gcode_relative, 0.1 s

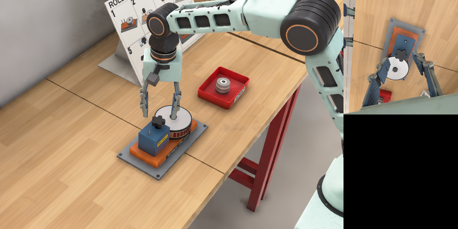R 550 67 1018, 0 0 -100, 84 55 0, 63. Base. Camera 27 882 1890, 38 -64 -67, -83 -56 7

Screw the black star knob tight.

G91 G1 X-4.2 Y-0.7 Z7.4 A0.0 B-0.1 C2.6 S95.6
